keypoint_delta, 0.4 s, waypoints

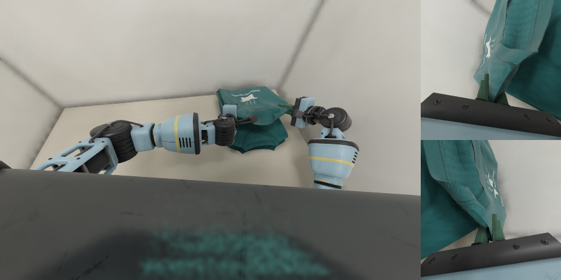R 317 453 457, -44 47 76, -6 -87 50, 8. L 105 452 429, 30 45 84, 6 87 -49, 9. Base. Camera 1373, 0 85 53, 100 0 0

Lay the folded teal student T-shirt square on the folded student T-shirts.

R504526473500499499501507496 L504526473499500500500508496
